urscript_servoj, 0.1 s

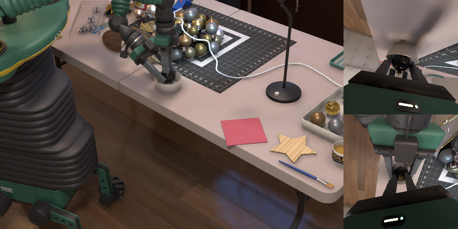R joints -28 66 10 52 -11 62 37, 562 116 823, 0 0 -100, 0 100 0, 26. L joints 34 67 37 127 -6 -51 -43, 562 116 790, 78 -25 -58, 31 95 0, 58. Torso joints 606. Base. Camera 1124 -1496 1882, -26 76 -60, 95 30 -4
servoj([-0.4800, 1.1591, 0.1829, 0.9065, -0.1943, 1.0866, 0.6444]) # right
rq_move(196) # right
servoj([0.5972, 1.1644, 0.6391, 2.2188, -0.1077, -0.8895, -0.7542]) # left
rq_move(121) # left
set_torso([0.606])
set_base([0.000, 0.000, 0.0000])

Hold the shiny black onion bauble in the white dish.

servoj([-0.4804, 1.1617, 0.1826, 0.9027, -0.1944, 1.0880, 0.6441]) # right
servoj([0.5965, 1.1648, 0.6388, 2.2170, -0.1067, -0.8868, -0.7541]) # left
rq_move(140) # left
